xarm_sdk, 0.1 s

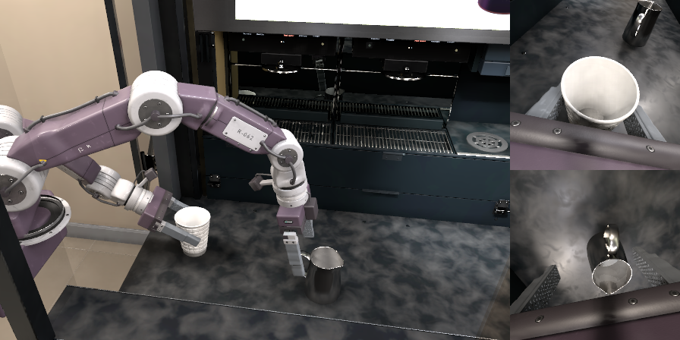R 214 -707 140, 1 -20 -98, 99 -11 3, 110. L 323 -432 70, 6 -86 -51, -100 -6 -1, 74. Camera -542 -725 857, 82 14 -56, 16 -99 -1
right.set_servo_cartesian([214.0, -706.8, 140.1, 178.4, 11.4, 83.6])
right.set_gripper_position(849)
left.set_servo_cartesian([323.2, -431.5, 69.6, -179.4, -59.0, -86.8])
left.set_gripper_position(571)

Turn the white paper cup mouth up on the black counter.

right.set_servo_cartesian([229.4, -736.6, 133.8, 179.7, 18.8, 88.3])
left.set_servo_cartesian([323.1, -431.3, 65.7, -179.7, -58.8, -86.4])
left.set_gripper_position(551)
